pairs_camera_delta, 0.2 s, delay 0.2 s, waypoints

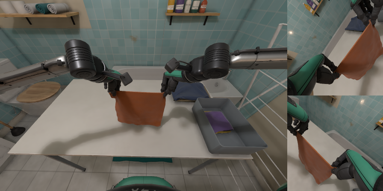R 91 -11 429, -19 72 66, -27 -69 67, 0, tips 14 42 124, 22 51 126, 4 48 126, -12 47 122, -27 49 110. L -125 -12 430, -17 67 72, -30 66 -68, 0, tips 16 -41 124, 22 -52 126, 8 -51 125, -12 -47 122, -28 -49 110. Base. Head 0 41. Camera 574, 0 -71 -70

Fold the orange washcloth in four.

R: position x=+0 y=+0 z=+0 rotation rx=+0.1 ry=+0.3 rz=-0.2 thumb thumb_x=+8 thumb_y=+41 thumb_z=-26 index index_x=-3 index_y=-26 index_z=-14 middle middle_x=+2 middle_y=-14 middle_z=-8 ring ring_x=+0 ring_y=+0 ring_z=+0 little little_x=+0 little_y=+0 little_z=+0 | L: position x=+0 y=+0 z=+0 thumb thumb_x=+6 thumb_y=-43 thumb_z=-27 index index_x=-4 index_y=+28 index_z=-14 middle middle_x=-3 middle_y=+13 middle_z=-7 ring ring_x=+0 ring_y=+0 ring_z=+0 little little_x=+0 little_y=+0 little_z=+0 | base forward=+0 left=+0 turn_left=+0.0
